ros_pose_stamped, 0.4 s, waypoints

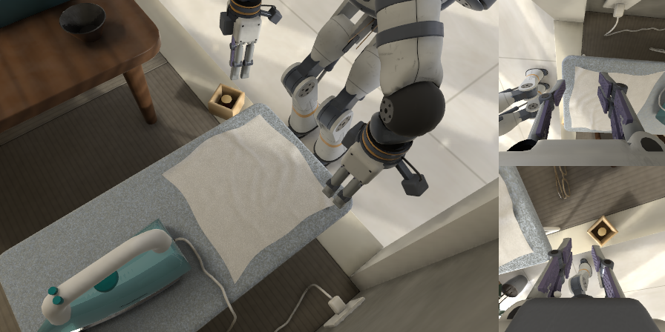R 378 -51 246, 15 3 -99, -30 -95 -8, 34. L 419 342 322, 1 -3 -100, 100 8 1, 57. Camera 725 422 879, -30 -34 -89, -80 60 4
right_pose: {position: {x: 0.3778, y: -0.0513, z: 0.2460}, orientation: {x: -0.985, y: 0.155, z: -0.072, w: 0.028}}
right_gripper: {position: 0.0344}
left_pose: {position: {x: 0.4191, y: 0.3417, z: 0.3219}, orientation: {x: 0.679, y: 0.734, z: -0.007, w: 0.016}}
left_gripper: {position: 0.0566}

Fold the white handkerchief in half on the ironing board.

right_pose: {position: {x: 0.3855, y: -0.0078, z: 0.2571}, orientation: {x: -0.967, y: 0.250, z: -0.045, w: 0.022}}
left_pose: {position: {x: 0.4137, y: 0.3406, z: 0.2979}, orientation: {x: 0.783, y: 0.622, z: -0.007, w: 0.017}}
left_gripper: {position: 0.0492}
